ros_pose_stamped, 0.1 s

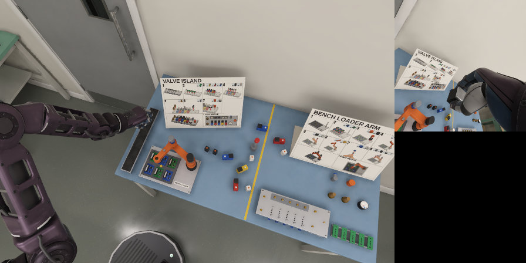R 192 -578 1294, -17 -19 -97, -7 -98 20, 21, tips 13 21 104, 19 54 105, 6 56 105, -9 36 47, -19 35 42. Base. Camera -213 -395 2076, 27 -31 -91, -80 -60 -3
pose: {position: {x: 0.1923, y: -0.5782, z: 1.2942}, orientation: {x: 0.991, y: -0.042, z: -0.084, w: 0.100}}
gripper: {position: 0.0207}
thumb: {thumb_x: 0.0127, thumb_y: 0.0214, thumb_z: 0.1044}
index: {index_x: 0.0194, index_y: 0.0537, index_z: 0.1054}
middle: {middle_x: 0.0059, middle_y: 0.0556, middle_z: 0.1053}
ring: {ring_x: -0.0089, ring_y: 0.0359, ring_z: 0.0470}
little: {little_x: -0.0185, little_y: 0.0351, little_z: 0.0425}
base: {forward: 0.0000, left: 0.0000, turn_left: 0.000}

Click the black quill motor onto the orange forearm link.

pose: {position: {x: 0.1920, y: -0.5795, z: 1.2929}, orientation: {x: 0.991, y: -0.042, z: -0.085, w: 0.100}}
gripper: {position: 0.0062}
thumb: {thumb_x: 0.0157, thumb_y: 0.0484, thumb_z: 0.0943}
index: {index_x: 0.0177, index_y: 0.0398, index_z: 0.1008}
middle: {middle_x: 0.0043, middle_y: 0.0427, middle_z: 0.1002}
ring: {ring_x: -0.0086, ring_y: 0.0356, ring_z: 0.0473}
little: {little_x: -0.0181, little_y: 0.0351, little_z: 0.0428}
base: {forward: 0.0000, left: -0.0001, turn_left: 0.000}
